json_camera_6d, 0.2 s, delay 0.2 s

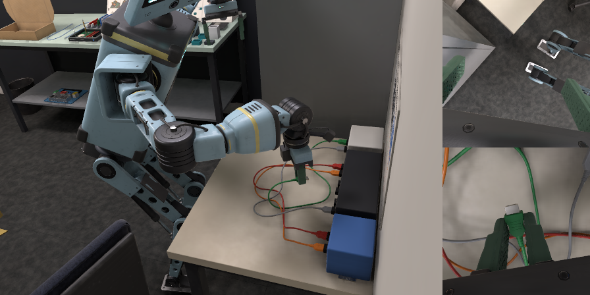R 222 83 1135, 18 80 57, 14 55 -82, 19. L 15 -383 1430, 17 95 27, -98 19 -7, 110. Base. Camera 819, -11 -82 -56
{"right": {"position": [0.222, 0.083, 1.135], "rotation": [0.973, -0.230, 0.008, 0.137, 0.550, -0.824], "gripper": 0.019}, "left": {"position": [0.015, -0.383, 1.430], "rotation": [0.121, 0.248, -0.961, -0.979, 0.191, -0.074], "gripper": 0.110}, "base": [0.000, 0.000, 0.000]}

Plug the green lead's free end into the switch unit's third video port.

{"right": {"position": [0.263, 0.127, 1.110], "rotation": [0.946, 0.005, -0.325, -0.270, 0.571, -0.775], "gripper": 0.000}, "left": {"position": [0.015, -0.383, 1.430], "rotation": [0.121, 0.248, -0.961, -0.979, 0.190, -0.074], "gripper": 0.110}, "base": [0.000, 0.000, 0.000]}
